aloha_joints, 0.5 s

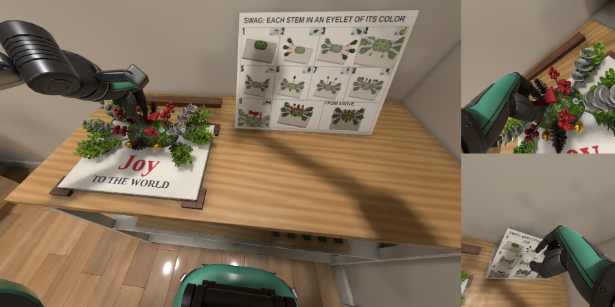R joints 148 6 -89 59 82 -102 67, 593 -5 1194, 9 -2 -100, 93 -34 9, 10, tips 15 29 125, 15 65 126, 6 44 75, -10 40 66, -22 39 60. L joints 143 80 -120 131 60 -73 60, 514 290 895, 8 11 -99, -99 -11 -9, 4, tips 16 -34 125, 16 -61 126, 7 -45 63, -10 -43 56, -22 -42 51. Torso joints 131. Base. Head 6 36. Camera 206 9 1156, 61 9 -79, 10 -99 -3
[2.502, 1.394, -2.087, 2.291, 1.056, -1.273, 1.044, 0.04, 0.016, -0.034, 0.125, 0.016, -0.061, 0.126, 0.007, -0.045, 0.063, -0.010, -0.043, 0.056, -0.022, -0.042, 0.051, 2.579, 0.104, -1.555, 1.024, 1.437, -1.775, 1.175, 0.11, 0.015, 0.029, 0.125, 0.015, 0.065, 0.126, 0.006, 0.044, 0.075, -0.010, 0.040, 0.066, -0.022, 0.039, 0.060, 0.131, 0.000, 0.000, 0.000, 0.105, 0.628]

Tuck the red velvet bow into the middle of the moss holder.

[2.495, 1.393, -2.087, 2.289, 1.049, -1.269, 1.047, 0.00, 0.018, -0.047, 0.121, 0.018, -0.048, 0.121, 0.007, -0.045, 0.063, -0.010, -0.043, 0.056, -0.021, -0.042, 0.051, 2.578, 0.102, -1.555, 1.021, 1.437, -1.775, 1.174, 0.11, 0.015, 0.029, 0.125, 0.015, 0.065, 0.126, 0.006, 0.044, 0.075, -0.010, 0.040, 0.066, -0.021, 0.039, 0.059, 0.131, 0.000, 0.000, 0.000, 0.104, 0.628]
